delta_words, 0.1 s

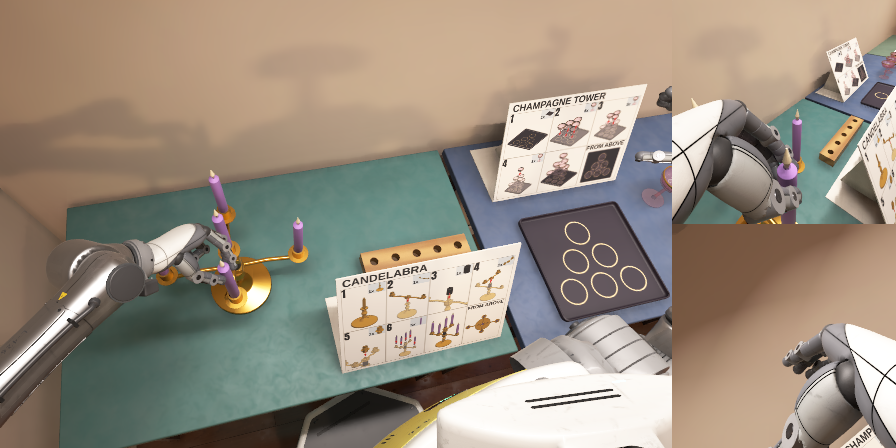R 596 565 495, -86 11 49, 44 -30 85, 104, tips 9 -10 133, 25 112 135, 7 113 135, -11 113 131. L -148 754 281, 51 84 -17, -34 2 -94, 14, tips 16 -35 134, 26 -64 135, 7 -66 135, -11 -47 61. Base. Camera 1123, 6 89 45, 100 -7 0

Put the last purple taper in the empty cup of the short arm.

R right 0 tipaway 0 L down 2 close 14t499487496i499507497m499506498r500501500 B500500500
